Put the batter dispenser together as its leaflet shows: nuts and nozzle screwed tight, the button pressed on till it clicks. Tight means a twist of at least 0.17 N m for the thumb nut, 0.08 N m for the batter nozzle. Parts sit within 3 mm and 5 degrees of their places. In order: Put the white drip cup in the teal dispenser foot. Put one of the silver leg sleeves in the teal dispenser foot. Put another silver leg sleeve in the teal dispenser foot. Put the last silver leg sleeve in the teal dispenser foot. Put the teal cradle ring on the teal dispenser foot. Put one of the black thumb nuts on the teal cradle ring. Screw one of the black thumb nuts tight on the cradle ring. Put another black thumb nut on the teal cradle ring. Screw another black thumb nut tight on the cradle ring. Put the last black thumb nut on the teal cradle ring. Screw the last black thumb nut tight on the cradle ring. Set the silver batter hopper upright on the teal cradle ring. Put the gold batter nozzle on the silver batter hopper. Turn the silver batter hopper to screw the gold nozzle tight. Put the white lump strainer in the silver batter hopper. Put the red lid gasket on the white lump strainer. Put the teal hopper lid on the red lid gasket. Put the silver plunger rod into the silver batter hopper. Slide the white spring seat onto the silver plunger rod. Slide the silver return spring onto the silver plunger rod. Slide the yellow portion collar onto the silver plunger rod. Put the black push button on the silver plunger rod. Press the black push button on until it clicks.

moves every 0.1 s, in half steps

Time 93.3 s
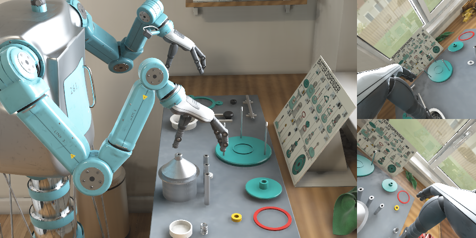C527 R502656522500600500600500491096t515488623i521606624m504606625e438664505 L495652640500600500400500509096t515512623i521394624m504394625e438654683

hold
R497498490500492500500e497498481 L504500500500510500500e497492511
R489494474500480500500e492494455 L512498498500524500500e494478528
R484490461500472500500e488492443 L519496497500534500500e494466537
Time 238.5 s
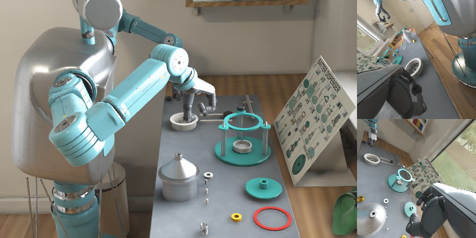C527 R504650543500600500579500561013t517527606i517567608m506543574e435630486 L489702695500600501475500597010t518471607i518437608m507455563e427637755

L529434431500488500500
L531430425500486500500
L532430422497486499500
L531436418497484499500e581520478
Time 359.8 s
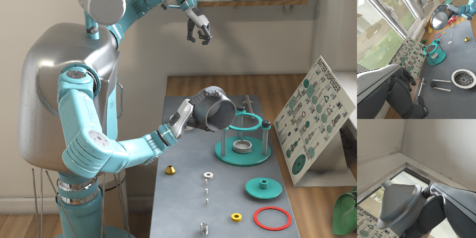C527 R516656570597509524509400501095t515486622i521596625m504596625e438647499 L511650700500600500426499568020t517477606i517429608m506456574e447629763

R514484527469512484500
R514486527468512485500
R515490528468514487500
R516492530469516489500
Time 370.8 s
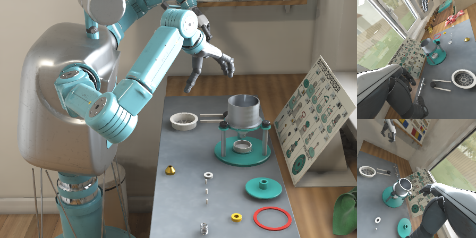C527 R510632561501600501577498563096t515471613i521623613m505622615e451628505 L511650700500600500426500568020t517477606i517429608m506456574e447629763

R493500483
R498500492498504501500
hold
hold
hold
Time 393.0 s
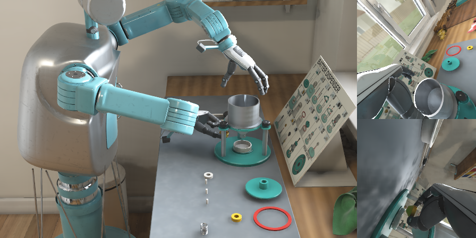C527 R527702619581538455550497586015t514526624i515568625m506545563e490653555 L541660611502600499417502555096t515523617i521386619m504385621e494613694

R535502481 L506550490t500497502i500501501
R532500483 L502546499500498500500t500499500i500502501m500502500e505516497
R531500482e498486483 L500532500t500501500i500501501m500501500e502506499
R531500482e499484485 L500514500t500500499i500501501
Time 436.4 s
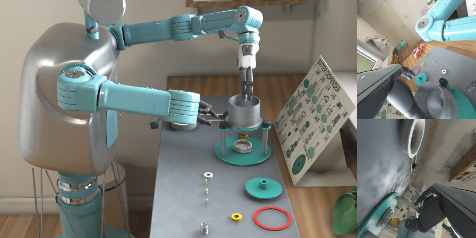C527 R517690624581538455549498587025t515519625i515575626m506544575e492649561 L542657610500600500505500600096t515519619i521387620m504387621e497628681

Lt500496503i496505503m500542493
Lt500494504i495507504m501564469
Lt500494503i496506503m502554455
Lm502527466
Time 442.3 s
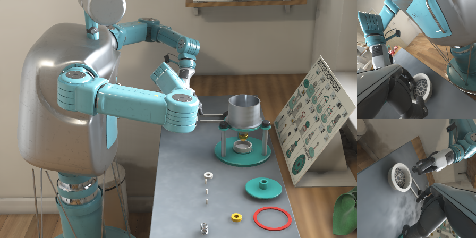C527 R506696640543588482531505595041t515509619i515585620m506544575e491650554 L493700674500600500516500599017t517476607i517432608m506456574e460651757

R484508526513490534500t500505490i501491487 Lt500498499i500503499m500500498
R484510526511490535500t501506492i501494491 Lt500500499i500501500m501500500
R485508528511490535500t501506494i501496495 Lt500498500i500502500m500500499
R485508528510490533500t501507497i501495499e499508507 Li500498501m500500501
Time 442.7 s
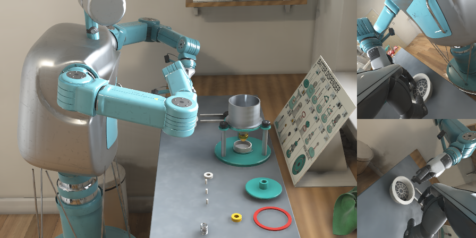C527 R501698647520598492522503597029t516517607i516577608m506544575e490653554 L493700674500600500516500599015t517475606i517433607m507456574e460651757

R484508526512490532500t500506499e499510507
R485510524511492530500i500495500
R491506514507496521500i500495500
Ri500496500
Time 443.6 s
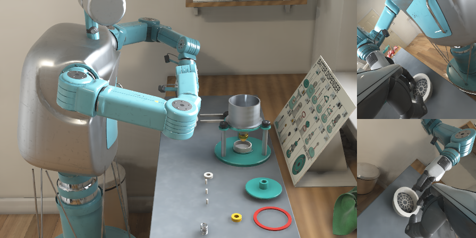C527 R498699652499600500517500599016t517524606i517567607m506544574e490655556 L493700674500600500516500599015t517474606i517432608m506456574e461651757

Rt500502500i500498500m500499500 L501502502
Ri500502501m500500502
Rt500501500
Ri500502500
hold
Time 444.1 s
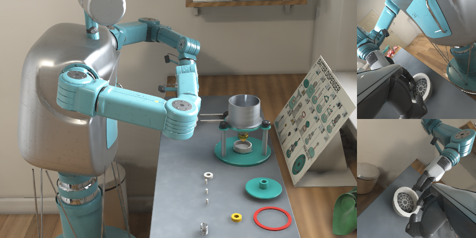C527 R498699652499600500517500599015t517526606i518568608m506544575e490655556 L493700675500600500516500599015t517474606i517432608m506456574e460651757

R500510500 L499510498
R500528500 L497526499
R500540500 L496538497
R500542500 L499540498
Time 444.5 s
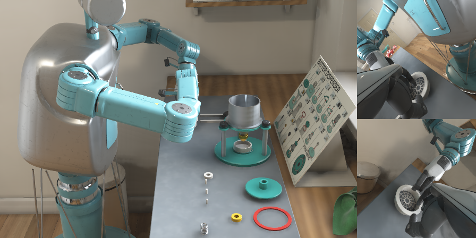C527 R498704652499600500517500599015t517526606i517568608m506544575e489658556 L492705674500600500516500599015t517474606i517432608m506456574e460652757

R500540500 L501536497
R500538500502500499500 L502534499
R500530500 L500528500
hold
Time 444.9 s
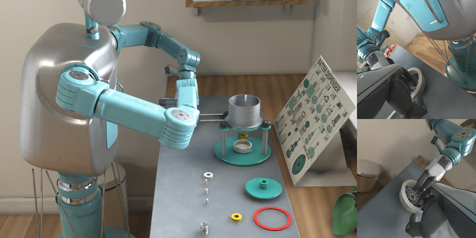C527 R498712652500600500516500599015t517526606i517568608m506544575e488663556 L492712674500600500516500599015t517474606i517432608m506456574e460655756

hold
hold
Rt500505500i500495500 Lt501495500i501505499
R500500500
Ri500495500 Li500505500
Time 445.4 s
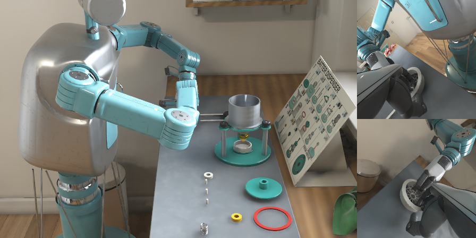C527 R498712652500600500516500599010t517529606i517565608m506544575e488663556 L492712674500600500516500599010t517471606i518435607m506456574e460655756

Ri500495500 Li500505500
Ri500495500 Lt500499500i500504500
Rt500501500i500495500 Lt500499500i501505500
Rt500503500i500495500 Lt500497500i501505500
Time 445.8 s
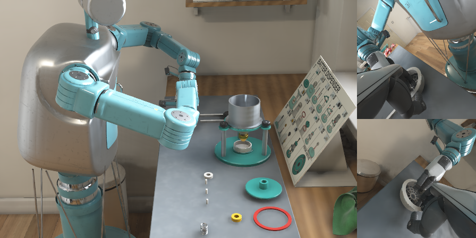C527 R498713652500600500516500599005t517531606i518560608m506544575e488663556 L492712674500600500516500599005t518469606i518440608m506456574e460655756

Rt500504500i500496500 Lt500496500
Rt500504500i500500499 Lt500496500i499500500
Rt500499500i500499499 Lt500499500i500501499
Rt501501499i501496498m500500498 Lt500500499i500503498m500500499
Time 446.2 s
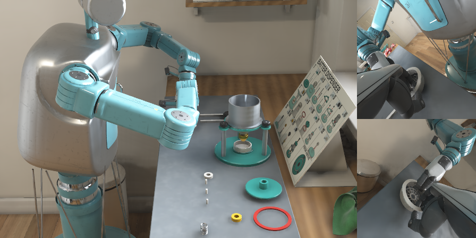C527 R498713652500600500516500599003t517533607i518559608m506544575e488663556 L493712674500600500516500599002t518466607i518442608m506456574e460655756

Rm500500497 Lm500500497
Rm500500497
Rt500502499m500500497 Lm500500497
Rm500500497 Lt500499499m500500497
Rm500500497 Lm500500497
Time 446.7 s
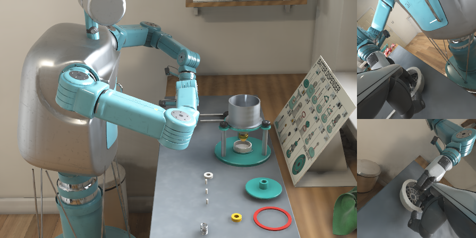C527 R498712652500600500516500599002t518534606i519558608m506544570e488663556 L493712674500600500516500599002t518466606i518442608m506456570e460655756

Rm500500497 Lt500498499i501504498m500500497
Rm500500497 Lm500500497
Rm500500497 Li501505498m500500497
hold
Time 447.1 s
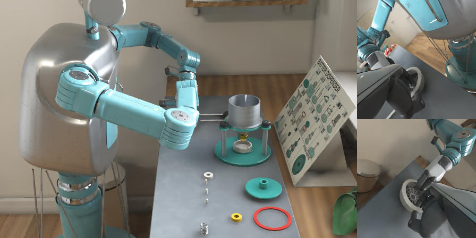C527 R498712652500600500516500599002t518534606i519558608m506544566e488663556 L493712674500600500516500599002t518466606i518442608m507456566e460655756

Lm500499498
R502496499 L500496500
R502490499 L498490501
R500482500 L498482501
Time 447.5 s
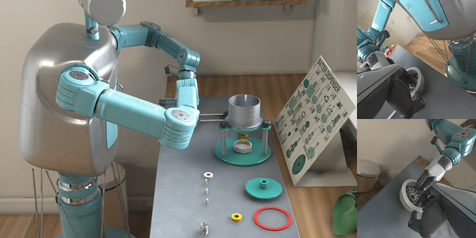C527 R498711652500600501516500599002t517534606i519558608m506544566e488662556 L492711674500600500516500599002t518466606i518442608m506455565e460655756

R499474498 L499474503
R499466498 L499466503
R501458497 L498460501
R501464497m500501499 L498466501
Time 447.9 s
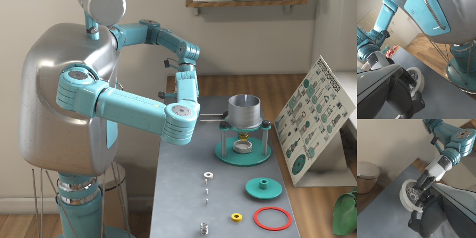C527 R498704652500600501516499599002t517534606i519558608m506544566e489659556 L492704674501600500516500599002t518466606i518442608m506455565e460653757

R499482498 L499482503
hold
hold
hold
R509476491e503478492 L508476494
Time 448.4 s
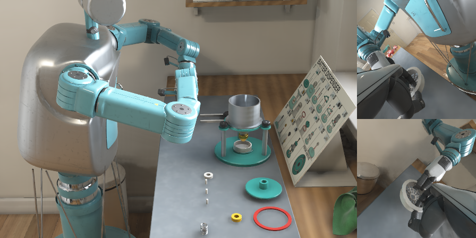C527 R497702652500600500516500599002t517534606i519558608m506545565e489658556 L492702674500600500516500599002t518466606i518442608m506455565e460652757

R518452482 L517450484
R524434476 L519434476
R525430474 L520430474e538478478
R526426473 L522426473e538472478
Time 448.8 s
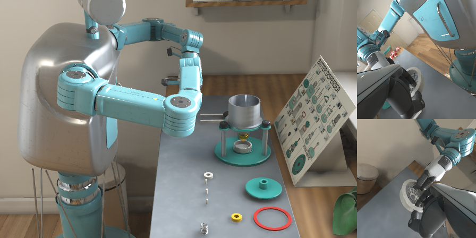C527 R501690647500600501516499599002t517534606i519558608m506545565e490650552 L496690670500600500516500599002t518466606i518442608m506455564e466649753

R524426472 L521426475
R524426472 L521426475
R524428472 L522428477
R525428471 L524430476
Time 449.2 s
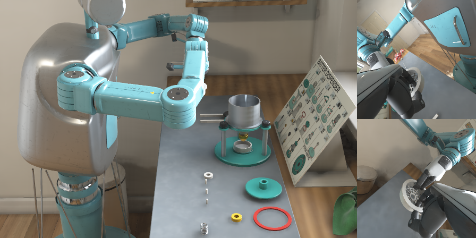C527 R506675642500600501516499599003t517534606i519558608m506545565e490642549 L501674664500600500516500599002t518466606i518442608m506455564e474643748

R527428470 L525430474
R532432465 L528434467
R539440459 L536442461e540466452
R546458451 L545458452e543470444
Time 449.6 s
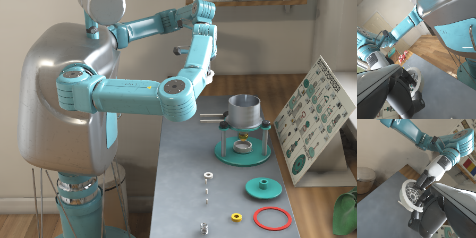C527 R513660635500600501516499599002t517534606i519558608m506545565e489636547 L507661657500600500516500599002t518466606i518442608m506455564e483637739

R552476444 L551474446e543478437
R554490440 L555490442e542488433
R557496441 L556496439e539490428
R556502439 L554502440e534492428
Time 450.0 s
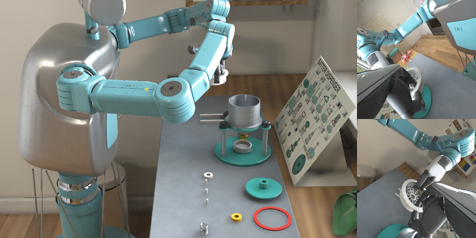C527 R524657623500600501516499599002t517534606i519558608m506545565e487635542 L518657645500600500516500599002t518466606i518442608m506455564e491634725

R556504439 L554506440e527492431
R556508439 L557512441
R557510441 L557514441
R553514443 L555518442
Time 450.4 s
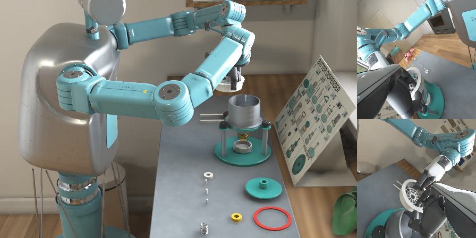C527 R535658610500600501516499599002t517534606i519558608m506545565e487636540 L530658632499600500516500599002t518466606i518442608m506455564e497632709

R548518445 L552520444
R539520454e499498498 L543520453
R530518466 L533520464
R518510482 L519514481
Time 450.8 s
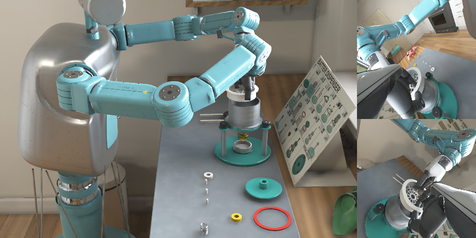C527 R544662600500600501516499599002t517534606i519558608m506545565e486637540 L539662622500600500516500599002t518466606i518443608m506455564e498632694

hold
R500500500 Lt499499500
Rt501501499 Lt499500500i500503498m500500501
R500500500t501500499i500498499m500499502 Li501503498m500501502
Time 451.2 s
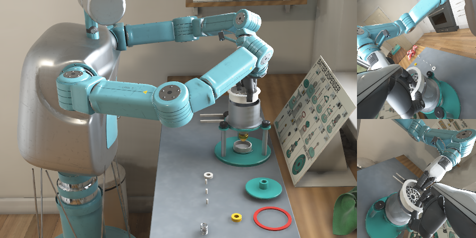C527 R545663600500600501516500599002t517534606i519557608m506545565e486637540 L540663622500600500516500599002t517466606i518443608m506455565e499633693

R502506499 L503506501502500499500m500501503
R504510500502500499500m500499502 L504510500
R504514500m500500502 L504512498503502501500
R504514498 L502512499
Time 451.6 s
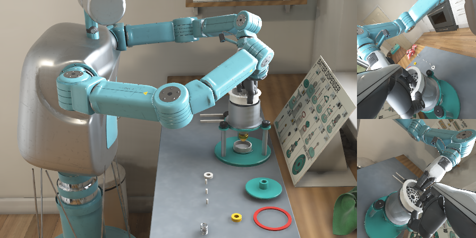C527 R545665600500600501516499599002t518533606i518557608m506544567e486638540 L540665622500600501516499599002t517466606i519443608m506456567e499633692

R502518499 L498516501
R500522500 L498520501
R500524500 L498524501
R502522499 L498524501
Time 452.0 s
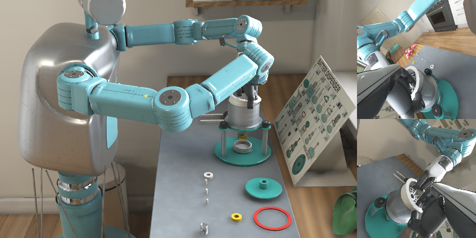C527 R545669600500600501516499599002t518534605i519557608m506544568e486641540 L540668622500600501517499599002t517467606i519443608m506456567e499635693

R502516499 L498518501t500498499
Ri500498499
Rt500501500 Lt501498499i500503499m500500499
Ri501497499m500500499 Li500504499m500499498
Rt500502500i501496499m500500498
Ri501496498 Lm500499498
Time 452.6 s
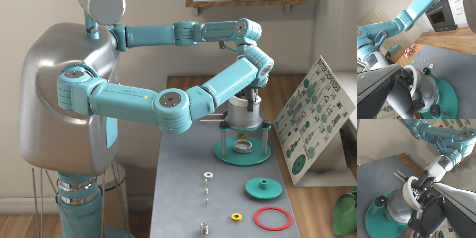C527 R546671600500600501516499599001t518535605i519557608m506544566e486642540 L540670621500600501517499599001t518465605i519443608m506455566e499637693

Ri500497499 Li501503499m500500499
Rt500501500i500499500m500500501 Lt500499500i500501500m500501500
Rt500499500i500501500 L502504504t500501500i500499500
Rt500498500i500502500 Lt500502500m500500501
Li500498500
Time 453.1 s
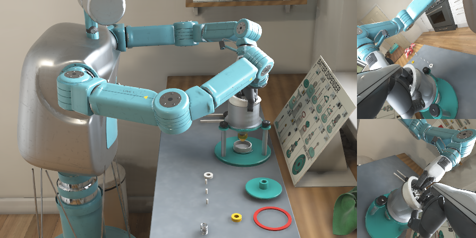C527 R546671600500600501516499599002t518534606i519558608m506544567e486642540 L540671622500600501517499599002t518466605i518442608m507456566e499637693

R500502500t500499500 Lt500501500
Rt500499500i500502500 Lt500501500i500497500
R500504500t500496500i499506499m500500502 Lt500504501i499493500m500501503
R500502500t500498501i499504500m500500503 Lt500502501i499494500m500501504
R500494500t500495501i499506500m500500504 L499494498t499505501i498491500m500501505
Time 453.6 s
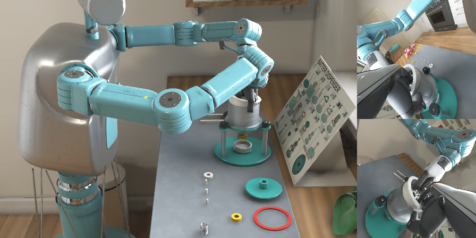C527 R546671600500600501516499599008t518530606i518563607m506544568e486642540 L540671622500600501517499599008t518469606i518436607m507457568e499637693

R500484500t499497500m500500504 L499484498i498493500m500500505
R501472502t499497500m500500506 L500472500i500498500m500500504
R501464502m500500504 L500466500t500502500
R501462502 L500462500i500503500
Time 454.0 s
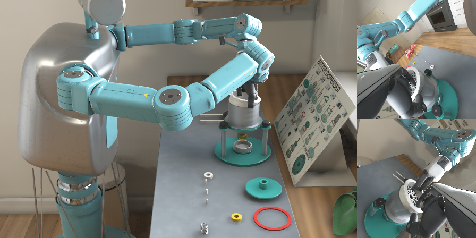C527 R546666600500600501516499599013t517527606i518567608m506544574e487639541 L540666622500600501517499599013t517472607i517432608m506457573e499634692

R500464500 L502464499m500500501
R500478500 L502478499i500501500
L499492498
hold
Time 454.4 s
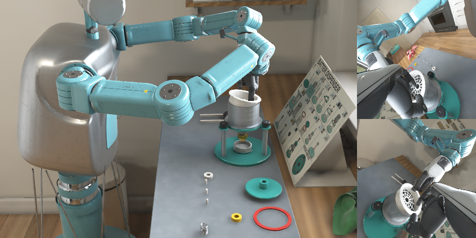C527 R546661600500600501516499599013t517527606i518567608m506544574e487637542 L540661622500600501517499599013t517473606i517433608m506457574e498632691

hold
R499504498503498492500 L500504500502498490500e500494518
R499506498504496482500 L500508500504496482500
R499508498506496477500 L498508501504496478500
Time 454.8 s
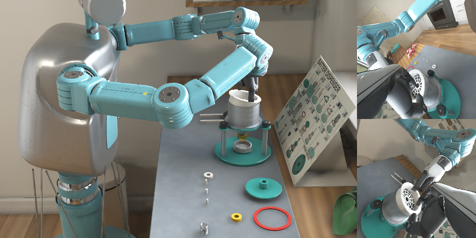C527 R546661600506600503515496599013t517527606i518567608m506544574e486638539 L540662622507600503515496599013t517473606i517433608m506457574e498631694

R499510498507498478500e482514466 L498508501504496478500
R499516498504498482500 L498514501506498481500
R497520499503498485500 L496520500504498486500
R496524497503498492500 L496524500503498492500
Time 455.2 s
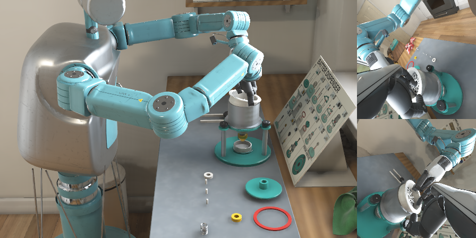C527 R546664599520598506512491599013t517527606i518567608m506544574e482642533 L540664622520598507512491599013t517473606i517433608m506457574e498631699

R496522497 L496522500
R497514499 L497514499
hold
hold
